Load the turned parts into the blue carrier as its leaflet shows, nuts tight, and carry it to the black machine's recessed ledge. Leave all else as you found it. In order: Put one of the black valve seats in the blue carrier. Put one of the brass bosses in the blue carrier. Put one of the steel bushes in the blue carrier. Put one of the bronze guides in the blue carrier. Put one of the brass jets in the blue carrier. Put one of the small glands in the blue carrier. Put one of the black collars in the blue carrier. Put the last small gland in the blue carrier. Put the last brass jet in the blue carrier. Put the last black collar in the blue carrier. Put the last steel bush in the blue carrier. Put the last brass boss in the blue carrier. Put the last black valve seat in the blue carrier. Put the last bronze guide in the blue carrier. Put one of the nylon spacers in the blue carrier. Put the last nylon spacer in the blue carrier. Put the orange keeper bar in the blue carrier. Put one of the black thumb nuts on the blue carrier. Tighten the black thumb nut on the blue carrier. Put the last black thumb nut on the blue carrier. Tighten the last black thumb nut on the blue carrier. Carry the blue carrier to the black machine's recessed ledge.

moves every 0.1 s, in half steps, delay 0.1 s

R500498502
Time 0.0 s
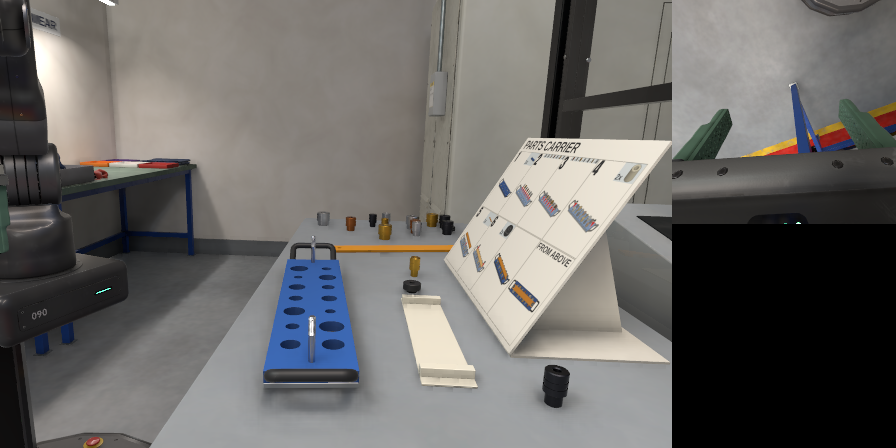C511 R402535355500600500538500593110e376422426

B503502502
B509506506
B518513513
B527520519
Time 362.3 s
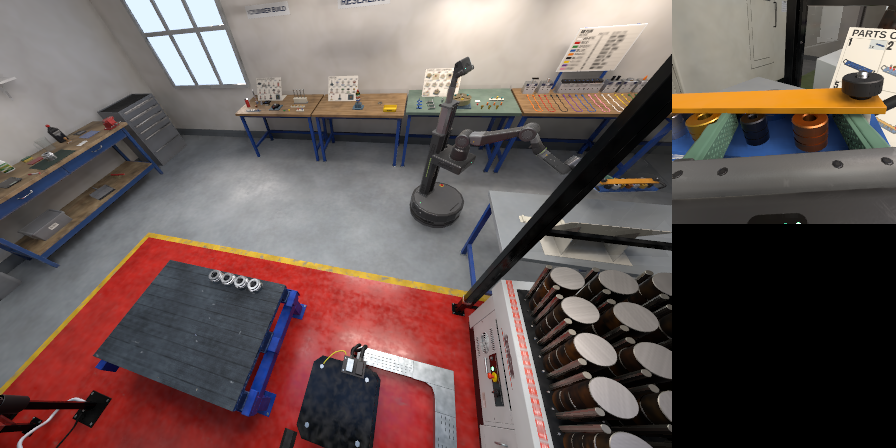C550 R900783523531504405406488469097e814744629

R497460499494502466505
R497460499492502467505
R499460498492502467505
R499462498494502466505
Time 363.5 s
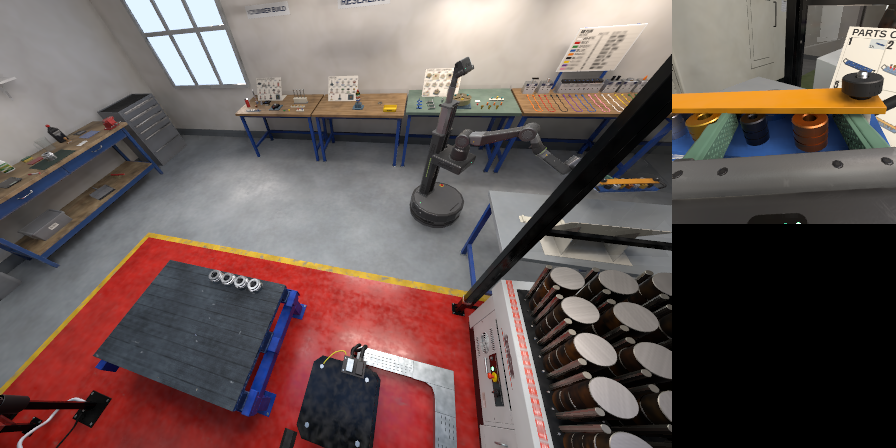C550 R900783523531504405406488468097e814744629

R500460500492502467505
R497460499494502466505
R497462499494502466505
R499460498492502467505
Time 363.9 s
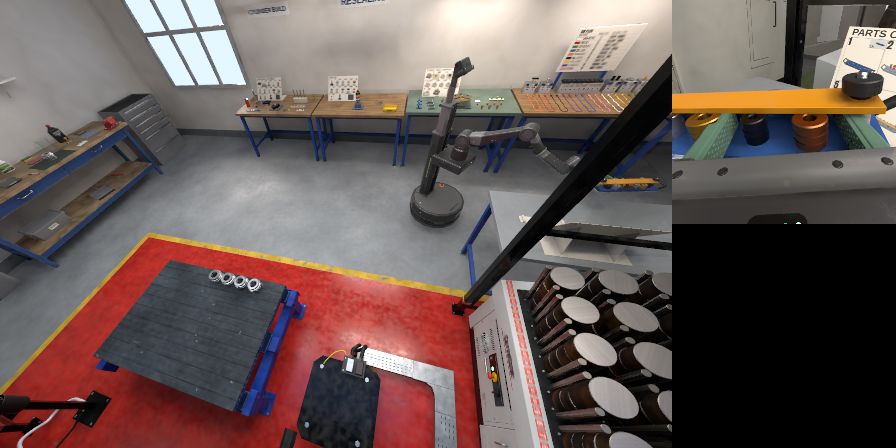C550 R900783523531504405406488469097e814744630

R499462498492502467505
R499460498494502466505
R497460499494502466505
R499460498494500466505
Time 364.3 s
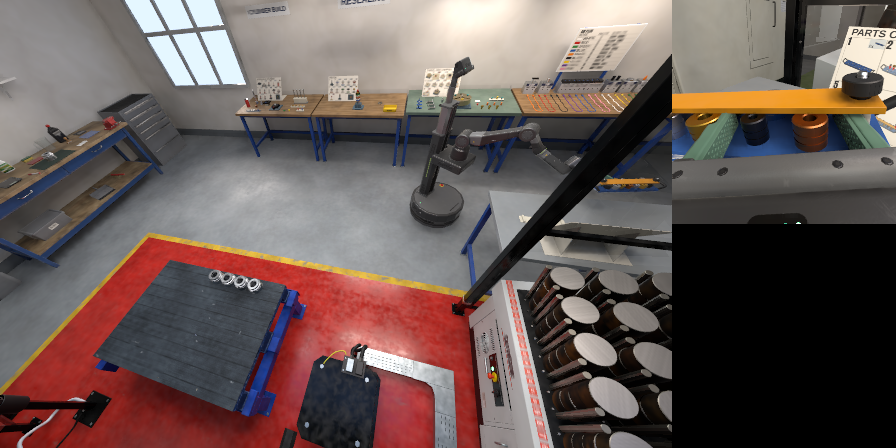C550 R900784523531504405406488469097e814744630

R499460498492500467505
R499460498492502467505
R497460499494502466505
R497462499494502466505
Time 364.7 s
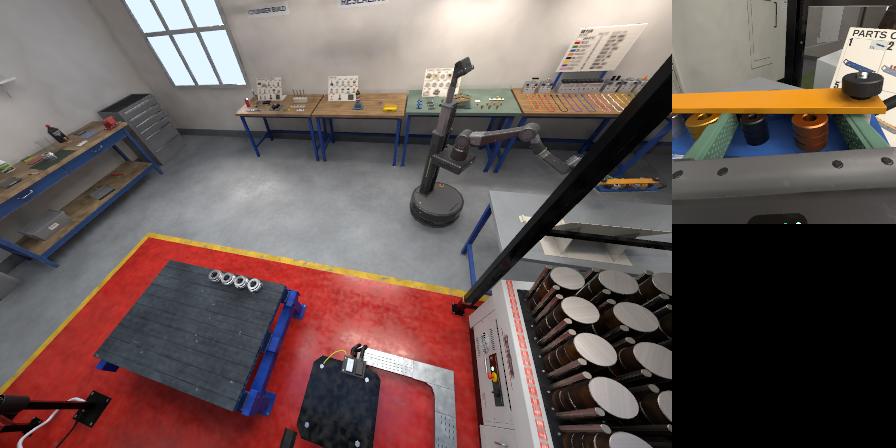C550 R900783523531504405406488468097e814744629

R499460498492502467505
R499462498492502467505
R499460498494502466505
R497460499494502466505
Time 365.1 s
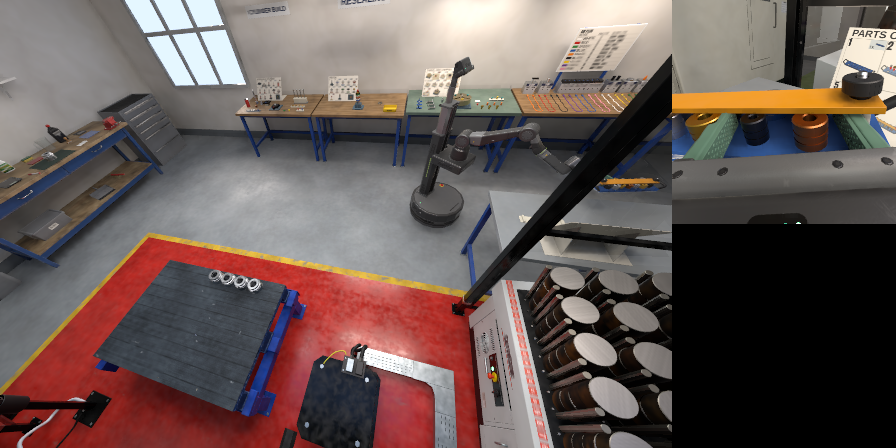C550 R900784523531504405406488469097e814744629

R499460498494502466505
R499460498492502467505
R499462498492502467505
R497462499494502466505
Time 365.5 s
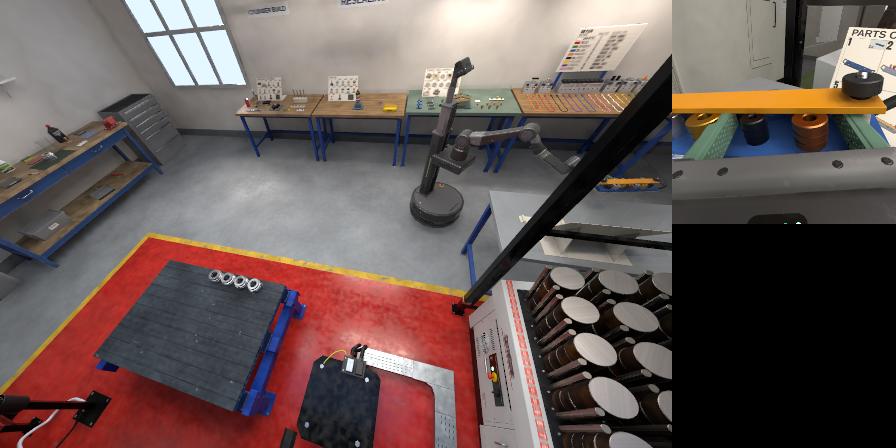C550 R900783523531504405406488469097e814744629

R497460499494502466505
R499458498492500467505
R500460500492500467505
R499462498494502466505
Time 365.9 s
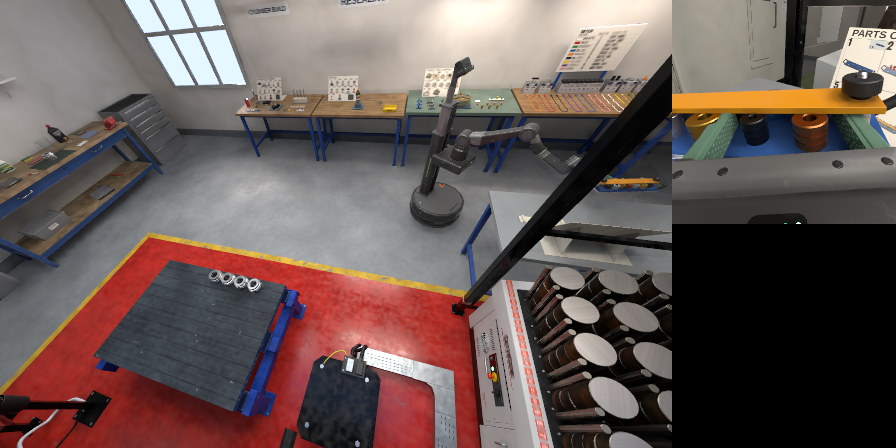C550 R900783523532503405406488468097e814744629

R499462498494502466505
R499460498494502466505
R497460499494502466505
R497460499492502467505
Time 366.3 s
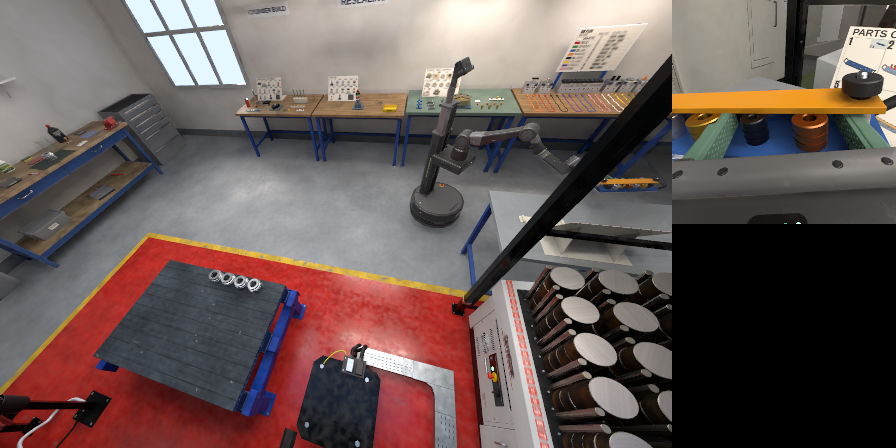C550 R900784523531504405406488468097e814744629

R499460498492502467505
R499462498494502466505
R499460498494502466505
R497460499492502467505
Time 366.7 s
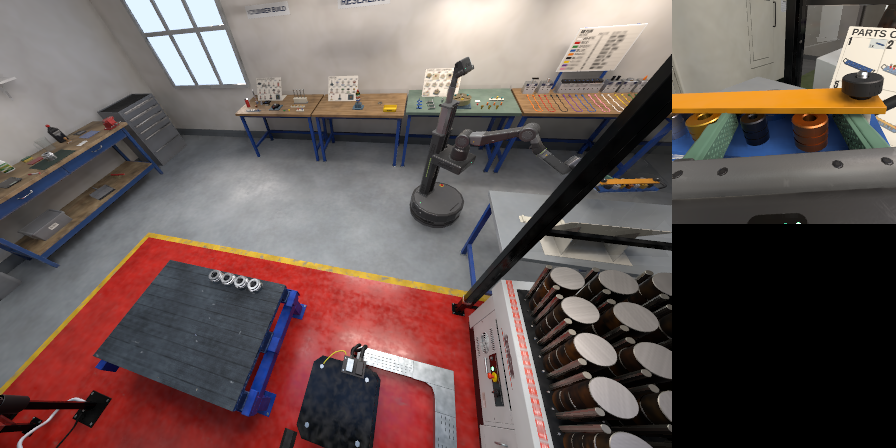C550 R900784523531504405406488469097e814744629

R497460499492502467505
R499460498494502466505
R499460498494502466505
R500460500492500467505
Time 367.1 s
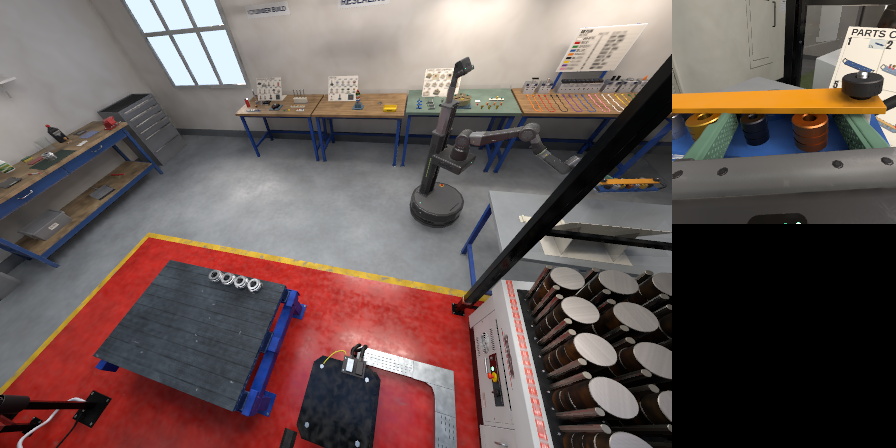C550 R900783523531504405406488469097e814744630

R499462498492500467505
R499462498494502466505
R497460497494502466505
R497460499494502466505
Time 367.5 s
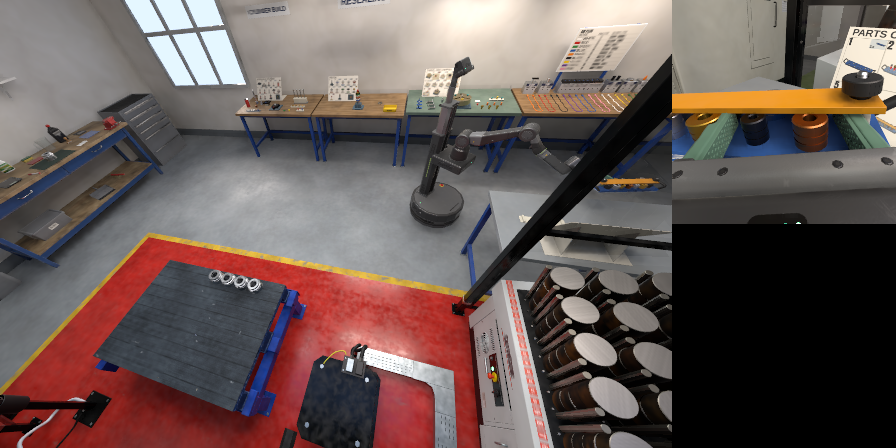C550 R900784523531504405406488469097e814744629

R497460499494502466505
R499460498492502467505
R500460500492502467505
R499462498494502466505
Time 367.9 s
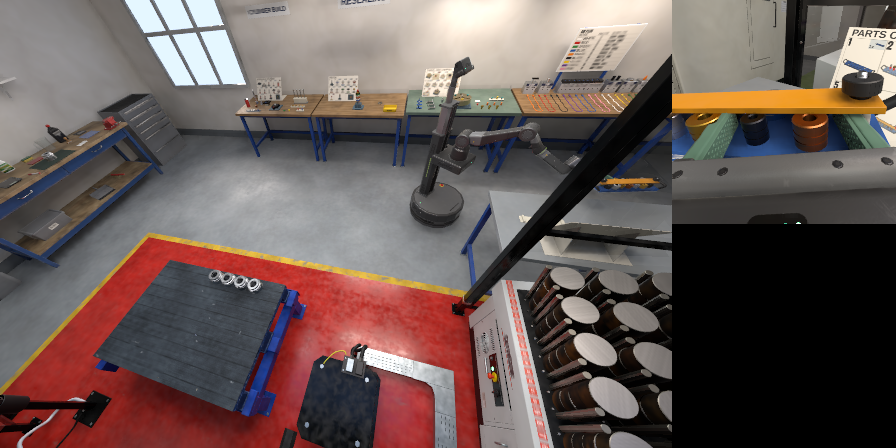C550 R900783523531504405406488469097e814744629

R499460498494502466505
R499460498492502467505
R497460499492502467505
R499462498494500466505
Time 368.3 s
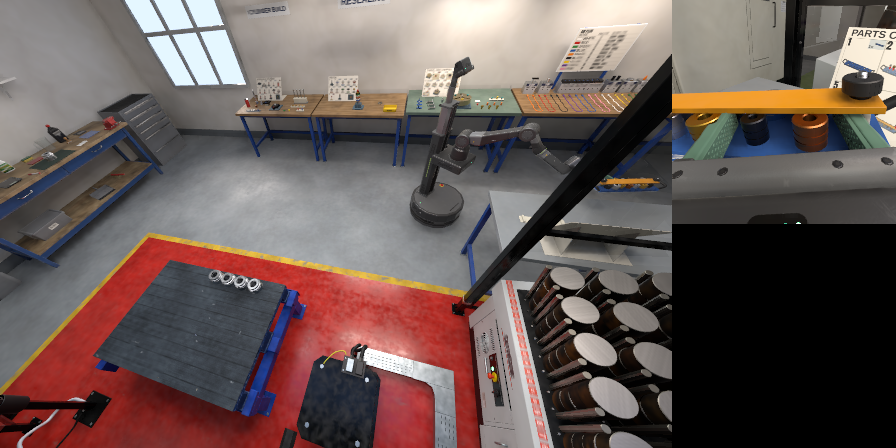C550 R900783523531504405406488469097e814744630

R499460498494500466505
R499460498492502467505
R497460499492502467505
R497462499494502466505
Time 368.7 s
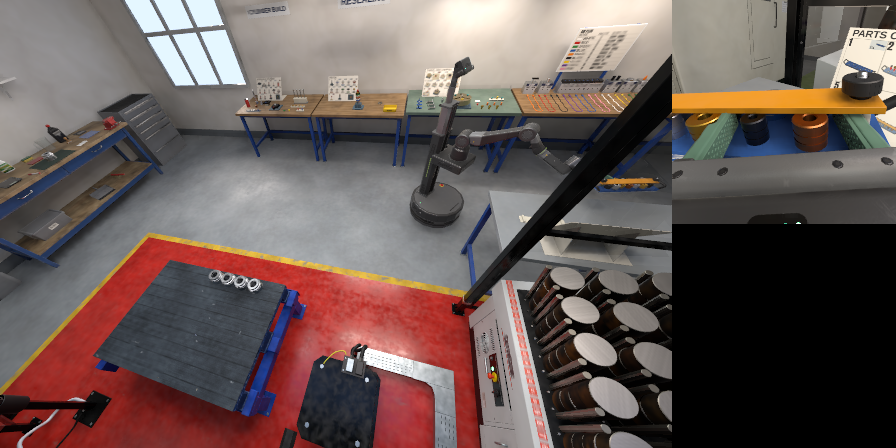C550 R900783523531503405406487468097e814744629

R497460499494502466505
R499460498494502466505
R499460498494502466505
R500462500492502467505
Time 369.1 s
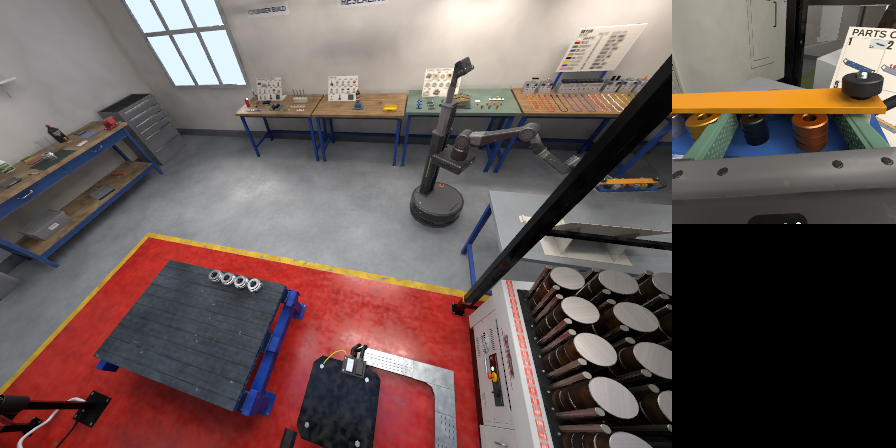C550 R900783523531504405406488468097e814744629

R499460498492502467505
R499460498494502466505
R497460499494502466505
R497460499492502467505
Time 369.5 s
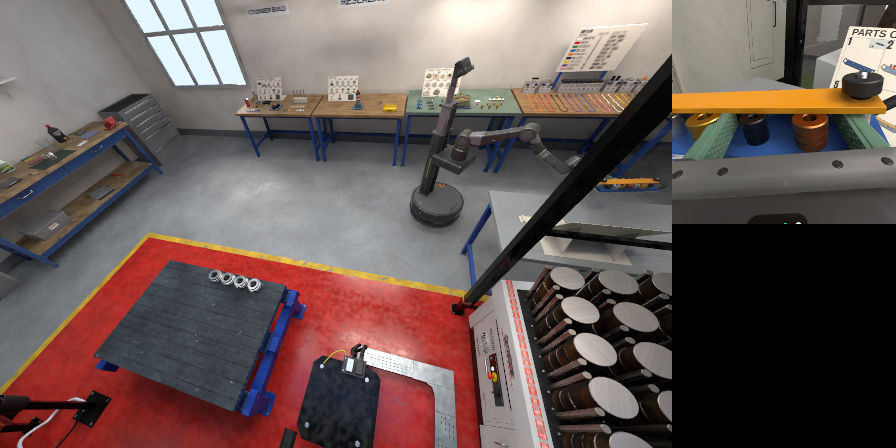C550 R900783523531504405406488469097e814744629

R499462498493502469505
R499462498494502466505
R499460498494500466505
R500458500492500467505
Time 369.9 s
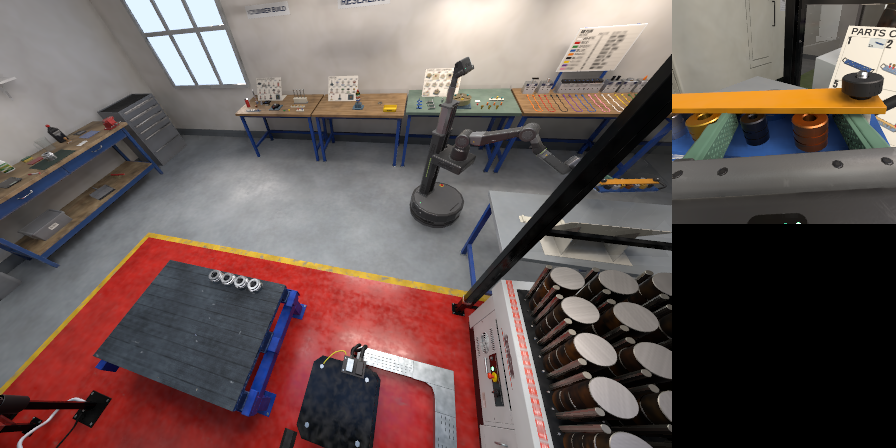C550 R900784523531504405406488469097e814744630

R497460499492502467505
R499462498494502466505
R499462498494502466505
R499460498494502466505
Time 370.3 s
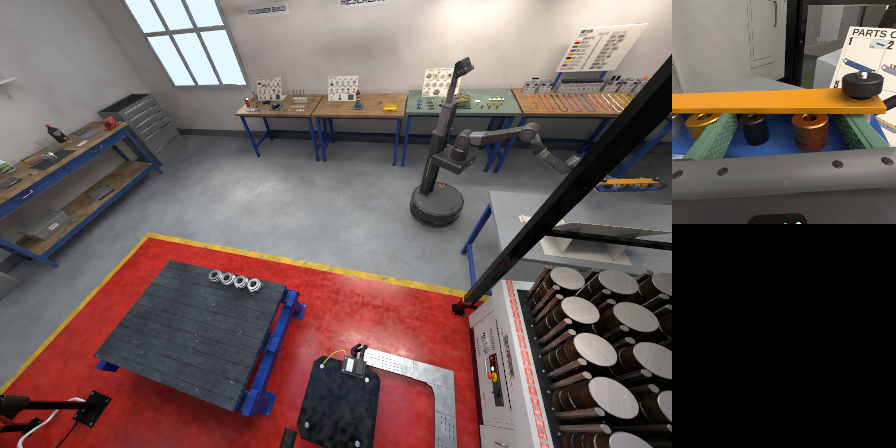C550 R900784523531504405406488468097e814744629

R497460499492502467505
R499460498492502467505
R499462498494502466505
R499460498494502466505
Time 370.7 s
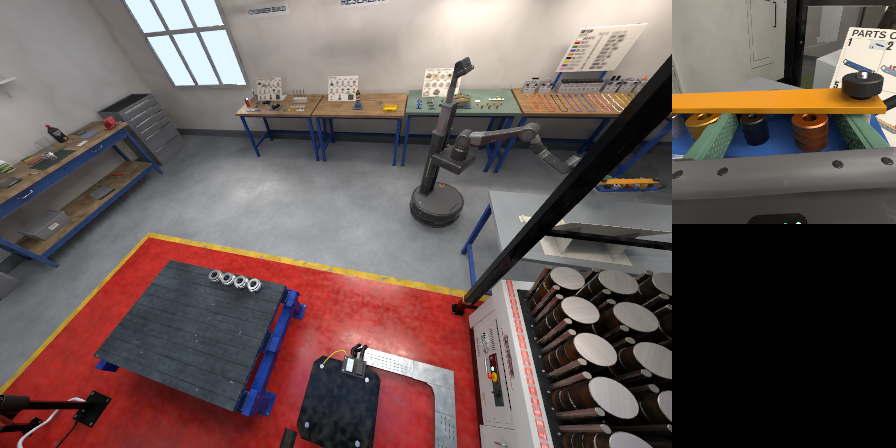C550 R900783523531504405406488469097e814744629

R497460499492502467505
R497460499492502467505
R499460498494502466505
R499460498494500466505
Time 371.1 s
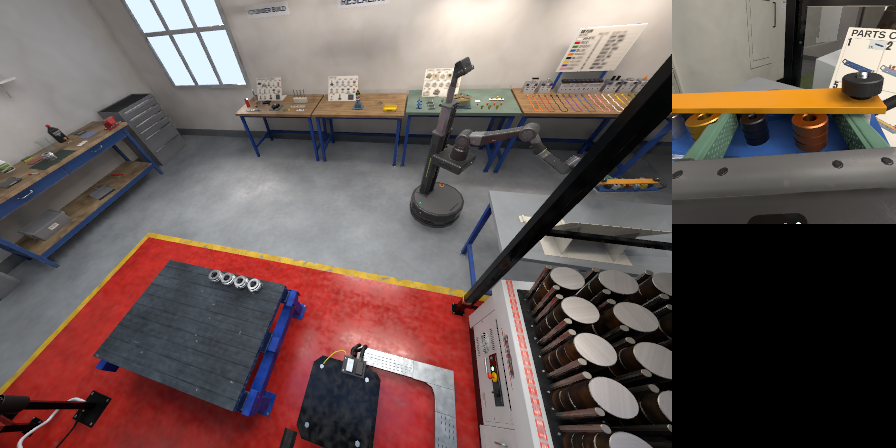C550 R900784523531504405406487469097e814744630

R499460498493500464505
R497458499493502464505
R497456499493504462505
R499456498492504460505
